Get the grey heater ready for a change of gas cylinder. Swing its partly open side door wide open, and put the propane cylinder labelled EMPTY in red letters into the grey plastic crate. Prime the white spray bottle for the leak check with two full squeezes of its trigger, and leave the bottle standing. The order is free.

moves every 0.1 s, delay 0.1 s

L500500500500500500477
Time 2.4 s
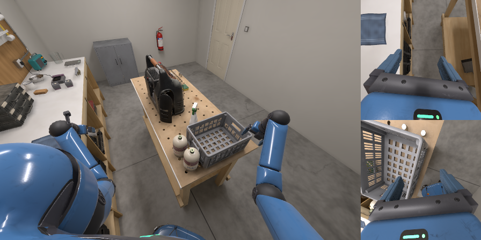C545 R603654368496596526580519443094e579630284 L356651376472577557595512530094e421643292

L510500500499502500500
L526500500497505500500
L543501500495507500500
L555501500494510500500
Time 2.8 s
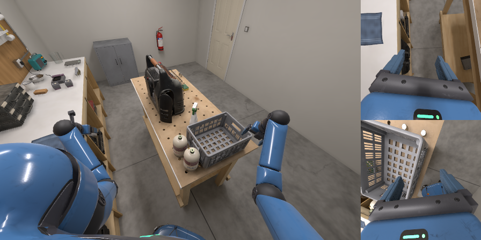C545 R603654368496596526580518443094e579630284 L367651377476580555596513523071e426645292

L561501500493511500500
L563502501493511499500
L563502501494512499500
L562502500495512499500
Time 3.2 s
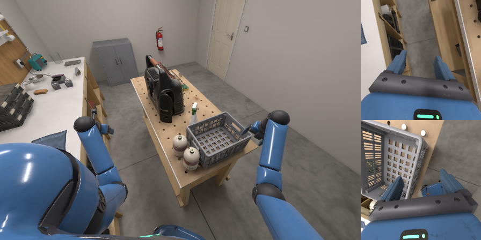C545 R603654368496596526580519443094e578630284 L394652377485585551599515504071e435648290

L563502499495512498500
L563502499495513498500
L563502500496513498500
L563502500496512498500
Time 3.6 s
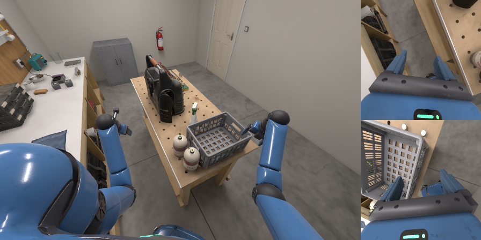C545 R603654368496596526580518443094e579630284 L422653377496588546598513485071e444650289

L563502499496512498500
L564502499497513498500
L564502499497513498500
L563502499496513498500
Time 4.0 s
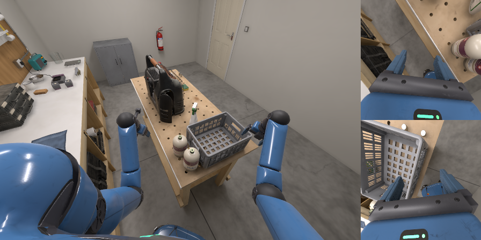C545 R603654368496596526580518443094e579630284 L450654377506591542594510466071e451650289

L563501500496514497500
L563501500497514497500
L563501499497514497500
L562501499497513497500
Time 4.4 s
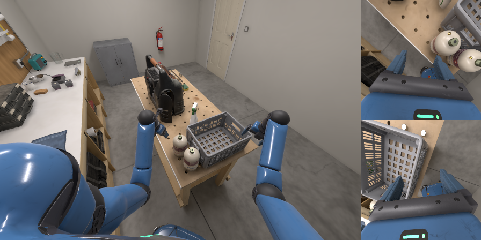C545 R603654368496596526580518443094e579630284 L478655376517592534585505447071e459649293

L555501499498511497500
L544500499498510497500
L527499500499506498500
L510500500500502499500
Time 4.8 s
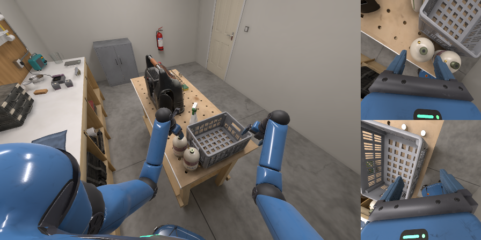C545 R603654368496596526580519443094e578630284 L497655376523593529577501436071e464647297

hold
hold
hold
hold
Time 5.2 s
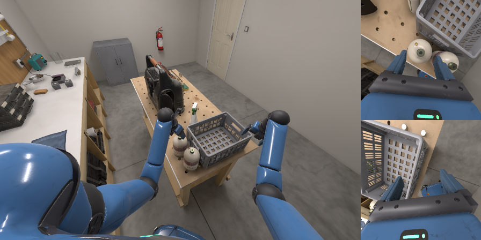C545 R603654368496596526580519443094e579630284 L498655376524593529576500435071e465647297

L502507502
L503515504
L504518505
L504518506
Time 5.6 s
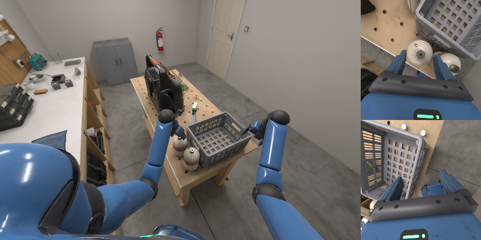C545 R603654368496596526580519443094e578630284 L499661378524593529576500435071e464647295

L504517505
L503515504
L501509502
hold
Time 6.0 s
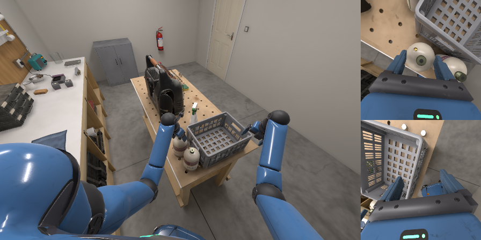C545 R603654368496596526580519443094e579630284 L500667380524593529576500435071e464648294

L500499500
L500499500500500500460
L500499500500500500460
L500499500500500500460
hold
L500500499500500500460
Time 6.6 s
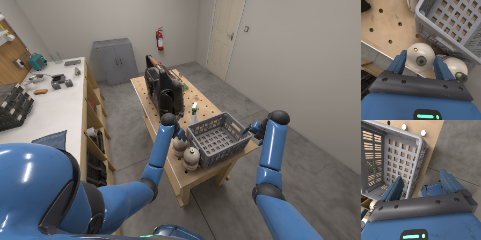C545 R603654368496596526580519443094e579630284 L500667380524593529576500435057e464648295

L500500499500500500460
L500500500500500500465
hold
hold
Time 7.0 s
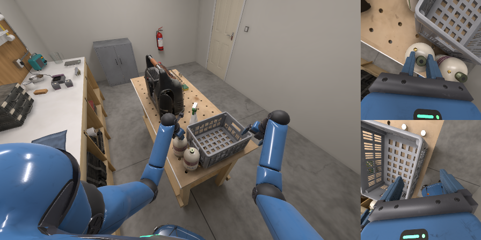C545 R603654368496596526580519443094e579630284 L500667380524593529576500435024e464648295

hold
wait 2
L499485500501500499500
L497469502502500498500
R500499499 L493457506504500497500
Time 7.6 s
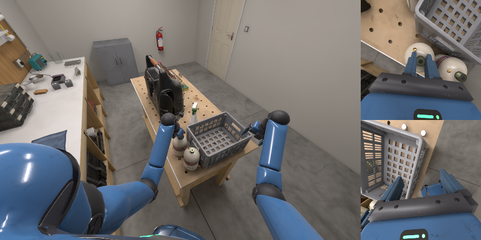C545 R603654368496596526580519443094e579630284 L500663380525592529576500435024e464647296

L488452509506500495500
L485451510508500493500
L484452511509500493500
L484452512509500493500
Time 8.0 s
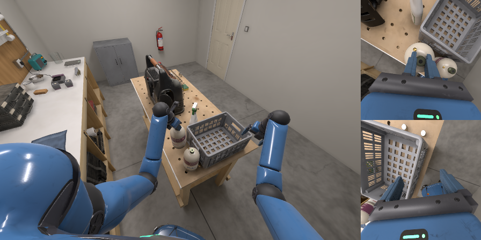C545 R603654367496596526580519443094e578630284 L494643384533587538576499435024e462643303

L488452512509500493500
L499454512508501494500
L513457511507502495500
L530469508504502497500
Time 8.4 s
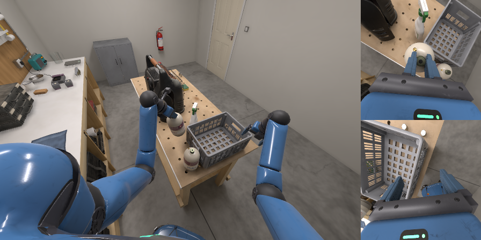C545 R603654367496596526580518443094e579630284 L492622390541578547575500434024e462637313

L543482505501503499500
L549491503500504500500
L549497501499504501500
L548501501499504502500
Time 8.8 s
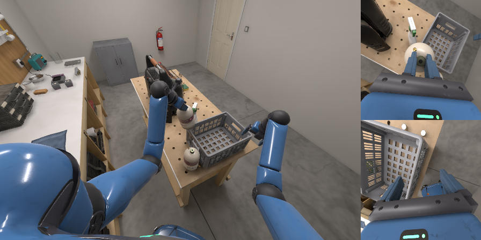C545 R603654367496596526580518443094e578630284 L510616392544577546572500431024e472632317

L547503501499504501500
L547506500498505501500
L546508500498505502500
L539508500499504501500
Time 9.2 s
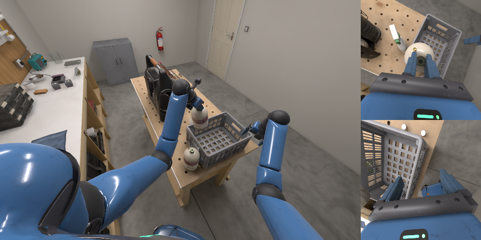C545 R603654367496596526580518443094e579630284 L532619393544580540567500426024e483627318

L530507499499503501500
L515503499
hold
hold
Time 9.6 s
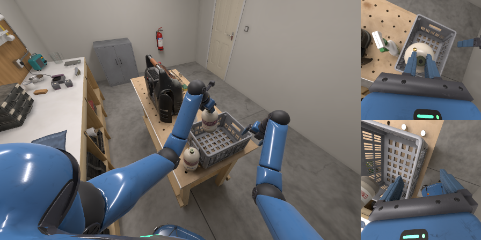C545 R603654367496596526580519443094e578630284 L543622393544582537564500423024e486625318

L498498499
hold
hold
L500498499
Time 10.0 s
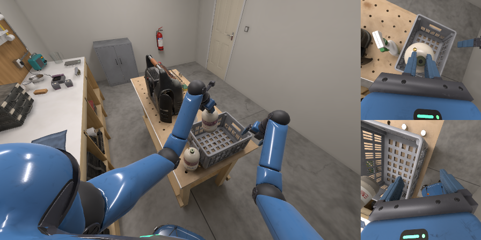C545 R603654367496596526580518443094e579630284 L543622393544582537564500424024e487625318

hold
hold
hold
L500511497499500501500
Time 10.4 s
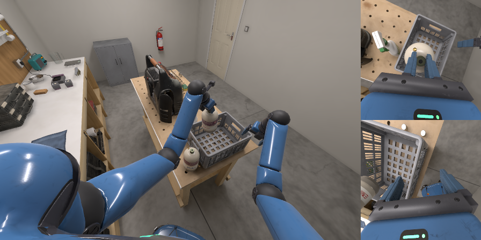C545 R603654367496596526580519443094e578630284 L543621393544582537564500424024e487625318

L501526495497500503500
L502537494495500506500
L503541493494499507500
L504545492494499507500
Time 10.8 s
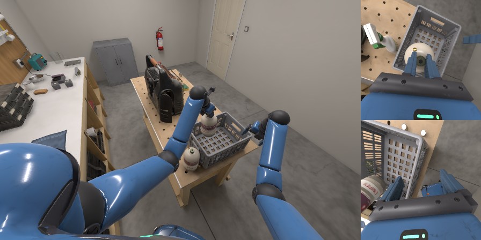C545 R603654367496596526580519443094e579630284 L544635392538587532565500424024e487628315

L503544492495500506500
L502542493496500505500
L501538495497499504500
L500527497498499502500
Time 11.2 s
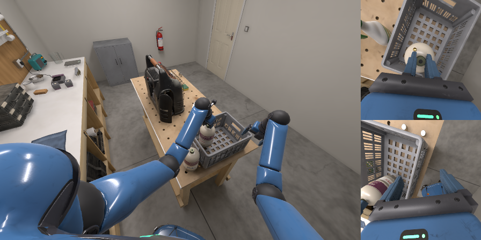C545 R603654367496596526580519443094e578630284 L545655389530592526565500424024e487631311

L499516499
L499511499
L500509499500500500534
L500504499
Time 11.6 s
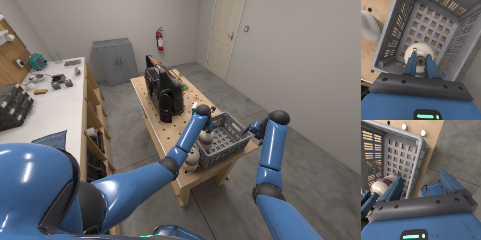C545 R603654367496596526580519443094e578630284 L545663389529592525566500425024e486633310

hold
hold
hold
hold
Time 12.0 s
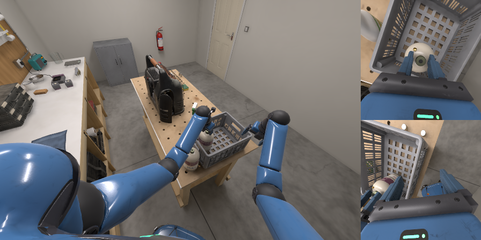C545 R603654368496596526580519443094e578630284 L545664389529592525566500425053e486633310

hold
hold
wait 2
R507500491500502500500 L498485499
R516502480500505500500 L495470500500502499536
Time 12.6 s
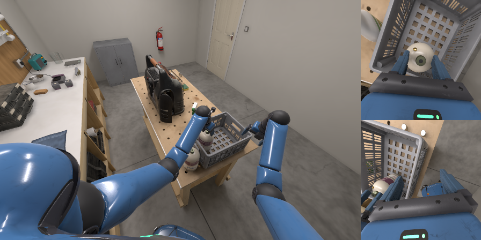C545 R603654367496596526580519443094e579631283 L545663389529593525566500425058e486632310

R523503471500508500500 L490459508501505494500
R527503467500509500500 L484455517501508490500
R523503471500507500500 L480454524502511487500
R516502480500505500500 L478456529504513484500
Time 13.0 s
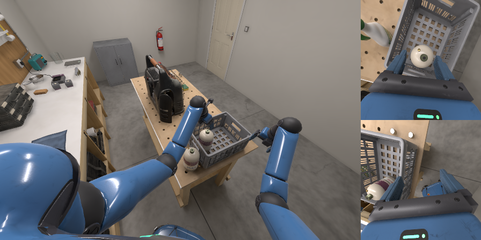C545 R614656355499596527573519434094e581636275 L539645394541588523558495419085e481628319

R507501490 L477457532505513483500
L476457532505512483500
L476457531506511483500
R500500500 L477456531507511482500
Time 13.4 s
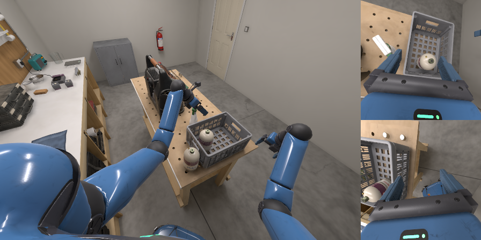C545 R617656350500596527571519432094e582637273 L529625408566573519539489409094e471620330

L477455530508510482500
L477455530508509483500
L477456530509508483500
L477457529509507483500
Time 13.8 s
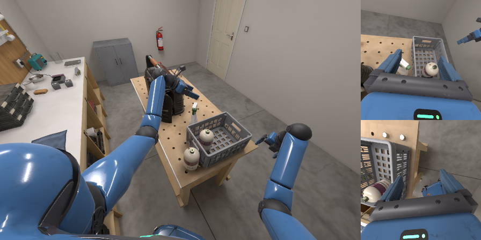C545 R617656350500596527571519432094e582637273 L519605422585550515521493403094e460605341

L480465524508506486500
L485474517506504490500
L493486508503501494500
hold
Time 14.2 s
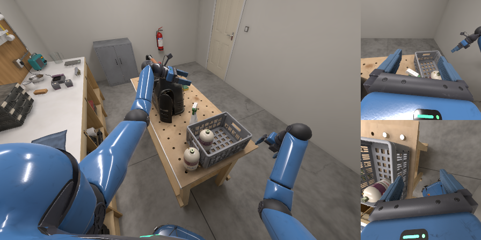C545 R617656350500596527571519432094e583637273 L511592431594531512513500401094e455593346

hold
hold
L500500500
hold
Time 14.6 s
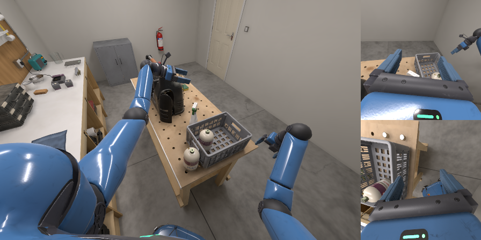C545 R617656351500596527571519432094e582637273 L511591431594531513513500401094e454593346

R500500500 L499501500
R500504500e500504500 L499504500e500503500
R500509499e500509500 L500508499e500508500
R500513499e500514500 L501512499e500513500
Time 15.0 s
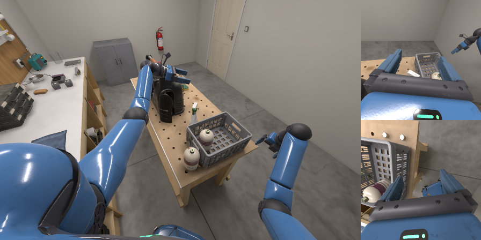C545 R617656351500596527571519432094e582638273 L511592431594531513513500401094e455594346

R500516500e500518501 L501517500e500517500
R500521500e499521500 L500521500e500520500
R500524500e499521499 L499524500e500522500
R500523500e499521499 L499523500e500521500
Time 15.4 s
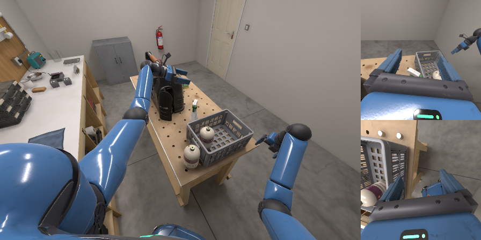C545 R617657350500596527571519432094e582639273 L511592431594531512513500401094e454595346

R500521500e499521500 L500522500e500520500
R500520500e499521500 L500520499e500520500
R500520500e499520500 L500519499e500520500
R500519499e500520500 L500518499e500519500
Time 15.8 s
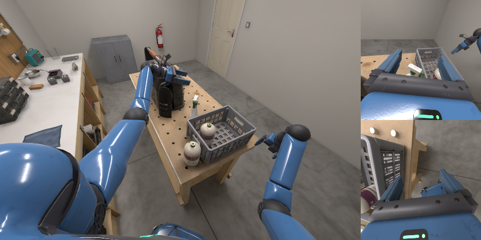C545 R617658351500596527571519432094e582639273 L511593431594531512513500401094e455595346

R500519499e500520500 L500519500e500519500
R500518500e500520501 L500519500e500519500
R499519500e500520501 L500519500e500520500
R499520500e499521500 L500520499e500520500
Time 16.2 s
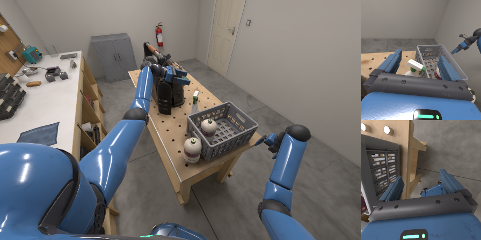C545 R617658351500596527571519432094e582639273 L511593431594531513513500401094e455595346

R500520500e500520500 L500520499e500520500
R500518500e500519500 L500518500e500519500
R500519499e500520500 L500519500e500519500
R500519499e500520500 L500519499e500519500
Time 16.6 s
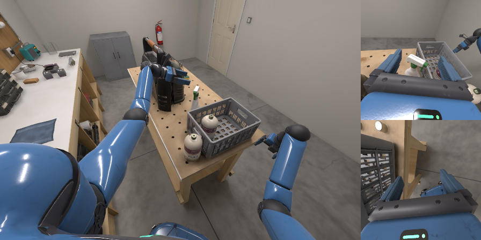C545 R617658351500596527571519432094e582639273 L511593431594531513513500401094e455595346

R500519500e500519500 L500519499e500519500
R500517500e500518501 L500517500e500518500
R500518500e500519501 L499518500e500518500
R500520500e500520500 L499520500e500519500
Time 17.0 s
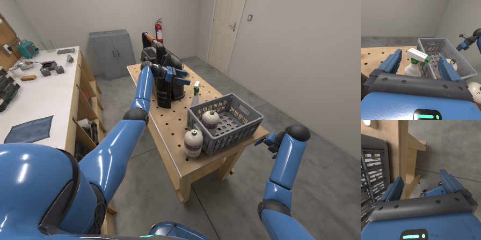C545 R617658350500596527571519432094e582639273 L511593431594531513513500401094e455595346

R500519500e500520500 L500519499e500519500
R500518499e500519500 L500518499e500519500
R500518499e500519500 L500518500e500518500
R500519500e500519500 L500518500e500519500
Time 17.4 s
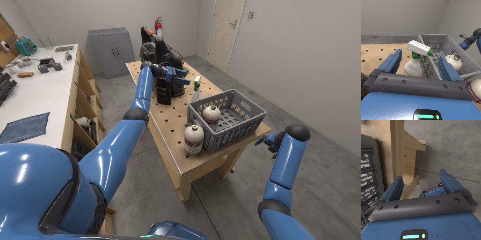C545 R617658350500596527571519432094e582639273 L511593431594531512513500401094e455595346

R500518500e500519501 L500517499e500519500
R500515500e500518502 L500515499e500518501
R500510500e501516502 L500511500e500514501
R500506499e500509501 L500506500e500508501
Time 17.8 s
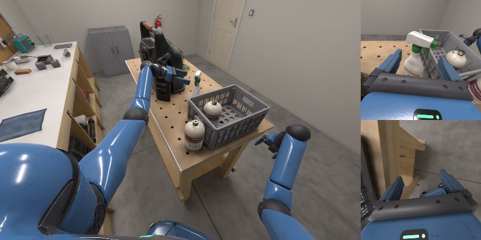C545 R617657351500596527571519432094e582638273 L511592431594531513513500401094e455594346

R500502499e500503500
hold
hold
hold
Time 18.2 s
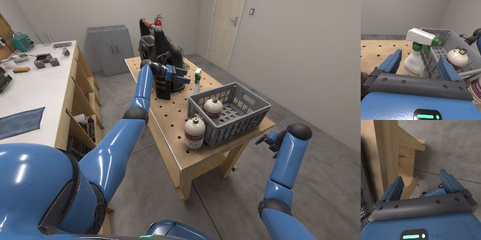C545 R617656351500596527571519432094e582637273 L511591431594531513513500401094e455593346

L508507501
L517513502
L522516502
R500500500 L522516502
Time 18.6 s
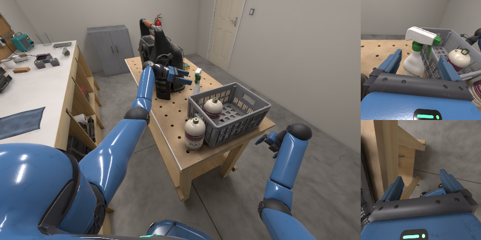C545 R617656350500596527571519432094e583637273 L516595432594531512513500401094e458593346

L520513503
L519508502
L517505502
L517504502
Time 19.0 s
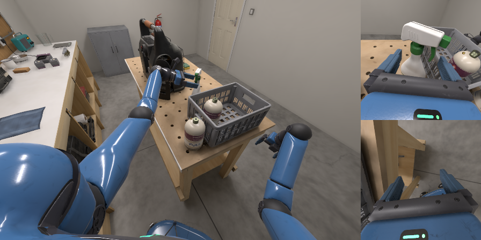C545 R617656351500596527571519432094e582637273 L525600433594531512513500401094e462590347

L517503502
L515503502
L509502501
hold
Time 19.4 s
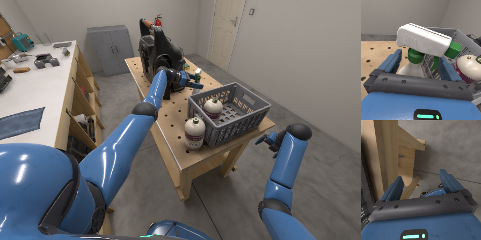C545 R617656351500596527571519432094e582637273 L532602434594531512513500401094e466586347

hold
L499500499500500500460
L500500499500500500460
L500499500500500500460
